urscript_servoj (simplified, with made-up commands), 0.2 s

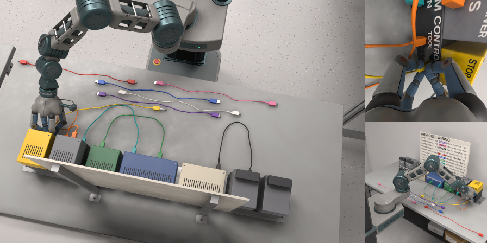R joints 8 55 48 90 -37 11 5, 642 -401 59, 70 -7 -71, 44 -75 50, 8, tips 0 -20 155, 10 0 152, 0 7 151, -19 0 156. Torso joints 581. Base. Camera 927 152 1248, -33 -5 -94, -17 99 1
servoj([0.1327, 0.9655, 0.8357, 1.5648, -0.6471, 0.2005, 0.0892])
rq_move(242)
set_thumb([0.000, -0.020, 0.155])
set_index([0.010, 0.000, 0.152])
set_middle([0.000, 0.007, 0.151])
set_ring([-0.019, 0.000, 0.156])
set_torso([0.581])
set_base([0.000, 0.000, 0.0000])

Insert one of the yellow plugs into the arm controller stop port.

servoj([0.1338, 0.9632, 0.8367, 1.5623, -0.6457, 0.2032, 0.0920])
rq_move(255)
set_thumb([0.000, -0.011, 0.150])
set_index([0.004, 0.000, 0.147])
set_middle([0.000, 0.004, 0.147])
set_ring([-0.002, 0.000, 0.145])
set_base([0.000, 0.000, 0.0001])
